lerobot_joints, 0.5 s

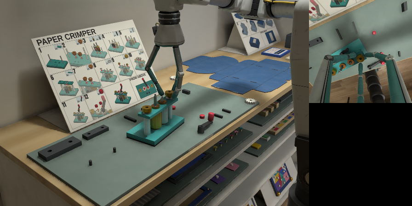R joints 89 29 -78 125 93 -101 -126, 456 -9 113, -2 0 -100, -76 -66 2, 33, tips 0 -23 199, 20 11 200, -20 12 200. Torso joints 306. Base. Camera -152 692 485, 63 -66 -40, -72 -69 -1
{"j1.pos": 88.9, "j2.pos": 29.4, "j3.pos": -77.6, "j4.pos": 124.7, "j5.pos": 93.1, "j6.pos": -100.5, "j7.pos": -125.7, "grip.pos": 19, "thumb_x.pos": 0.0, "thumb_y.pos": -22.9, "thumb_z.pos": 199.2, "index_x.pos": 20.1, "index_y.pos": 11.3, "index_z.pos": 199.8, "middle_x.pos": -20.0, "middle_y.pos": 11.9, "middle_z.pos": 199.8, "t1.pos": 306.2, "forward.pos": 0.0, "left.pos": 0.0, "turn_left.pos": 0.0}

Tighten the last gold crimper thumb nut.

{"j1.pos": 88.8, "j2.pos": 29.4, "j3.pos": -77.9, "j4.pos": 124.7, "j5.pos": 92.9, "j6.pos": -100.4, "j7.pos": -134.9, "grip.pos": 18, "thumb_x.pos": 0.0, "thumb_y.pos": -21.0, "thumb_z.pos": 199.7, "index_x.pos": 17.7, "index_y.pos": 9.9, "index_z.pos": 199.9, "middle_x.pos": -17.5, "middle_y.pos": 10.3, "middle_z.pos": 199.8, "t1.pos": 306.7, "forward.pos": 0.0, "left.pos": -0.1, "turn_left.pos": 0.0}
